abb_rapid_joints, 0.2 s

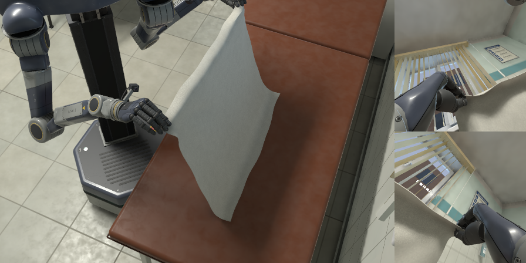R joints 12 32 -51 107 -30 -19 52, 536 87 1116, 79 57 -23, 19 14 97, 0, tips 15 38 125, 21 52 126, 4 50 127, -12 46 121, -27 49 110. L joints -1 -34 109 111 150 -69 -70, 138 485 1114, 97 21 -14, -14 -3 -99, 0, tips 16 -37 126, 20 -49 125, 4 -49 126, -12 -46 121, -28 -49 110. Torso joints 511. Camera 1214 -85 2073, -53 21 -82, 36 93 0
T_ROB_R: MoveAbsJ [11.6,32.4,-51.4,106.6,-29.8,-18.7,51.5], vmax, fine, tool0;
T_ROB_R: g_MoveTo 0.0;
T_ROB_R: Set_thumb [14.7,37.7,124.9];
T_ROB_R: Set_index [20.5,51.8,126.0];
T_ROB_R: Set_middle [3.8,49.6,126.6];
T_ROB_R: Set_ring [-11.9,46.0,121.1];
T_ROB_R: Set_little [-27.4,49.4,109.6];
T_ROB_L: MoveAbsJ [-0.9,-34.3,108.6,110.6,149.7,-69.3,-69.5], vmax, fine, tool0;
T_ROB_L: g_MoveTo 0.0;
T_ROB_L: Set_thumb [16.5,-36.6,125.9];
T_ROB_L: Set_index [19.8,-49.2,125.1];
T_ROB_L: Set_middle [4.0,-49.1,125.9];
T_ROB_L: Set_ring [-12.4,-46.2,120.5];
T_ROB_L: Set_little [-27.9,-49.0,109.6];
Set_torso [511.1];

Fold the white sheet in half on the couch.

T_ROB_R: MoveAbsJ [14.4,42.6,-53.7,112.0,-19.7,-27.6,50.3], vmax, fine, tool0;
T_ROB_R: Set_thumb [16.4,56.7,117.9];
T_ROB_R: Set_index [19.7,38.9,120.9];
T_ROB_R: Set_middle [4.5,42.5,123.2];
T_ROB_R: Set_ring [-11.8,45.5,120.4];
T_ROB_R: Set_little [-27.5,49.3,109.6];
T_ROB_L: MoveAbsJ [-4.2,-38.0,118.4,114.5,154.1,-62.9,-62.4], vmax, fine, tool0;
T_ROB_L: Set_thumb [17.6,-65.1,113.9];
T_ROB_L: Set_index [19.4,-35.1,119.1];
T_ROB_L: Set_middle [5.0,-42.1,121.9];
T_ROB_L: Set_ring [-12.4,-45.2,120.5];
T_ROB_L: Set_little [-27.8,-49.5,109.6];
